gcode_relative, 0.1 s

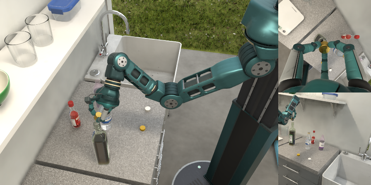R 589 -264 336, 37 -19 -91, -43 -90 1, 25, tips 0 -21 151, 17 10 151, -19 11 152. Camera 798 384 1120, -37 -60 -71, -85 53 -1

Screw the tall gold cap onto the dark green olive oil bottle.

G91 G1 X0.0 Y0.0 Z0.0 A0.0 B0.0 C0.0 S10.8
